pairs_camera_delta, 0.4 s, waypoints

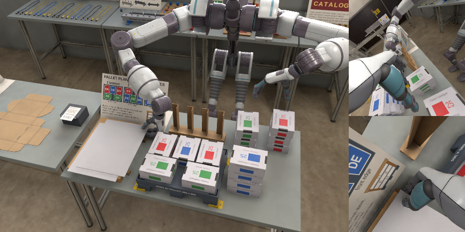R -160 77 1784, -76 30 57, 59 69 42, 11, tips 21 41 153, 30 71 155, 6 73 155. L 468 -98 1492, 4 74 67, 96 16 -23, 119, tips 21 14 152, 30 -129 154, 6 -130 155. Base. Camera 2035, -5 -74 -67

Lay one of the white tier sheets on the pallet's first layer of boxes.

R: position x=+0 y=+0 z=+0 grip=-11 thumb thumb_x=+0 thumb_y=+2 thumb_z=-1 index index_x=+0 index_y=-5 index_z=-1 middle middle_x=+0 middle_y=-9 middle_z=+0 | L: position x=+0 y=+0 z=+0 thumb thumb_x=+0 thumb_y=+0 thumb_z=+0 index index_x=+0 index_y=+0 index_z=+0 middle middle_x=+0 middle_y=+0 middle_z=+0 | base forward=+0 left=+0 turn_left=+0.0
